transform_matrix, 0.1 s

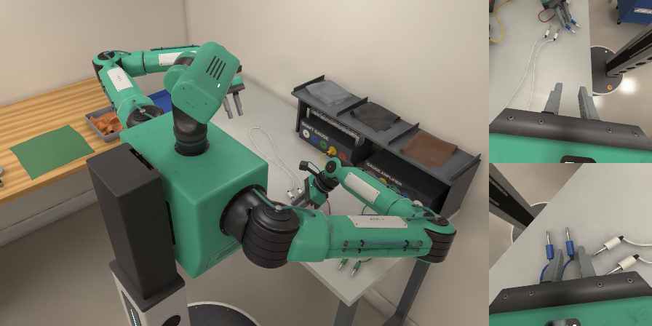R 425 -10 868, -44 41 -80, 69 72 -1, 26. L 435 319 1070, -11 -58 -81, -99 17 1, 29. Base. Camera -351 -667 1891, 49 59 -64, 76 -64 0
right matrix: -0.575 0.691 -0.437 0.425 0.559 0.722 0.406 -0.010 0.597 -0.011 -0.802 0.868; gripper: 0.026
left matrix: -0.130 -0.985 -0.111 0.435 -0.795 0.170 -0.583 0.319 0.593 0.012 -0.805 1.070; gripper: 0.029
base: 0.000 0.000 0.000

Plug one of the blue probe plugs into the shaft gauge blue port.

right matrix: -0.576 0.692 -0.436 0.421 0.560 0.722 0.406 -0.007 0.596 -0.010 -0.803 0.860
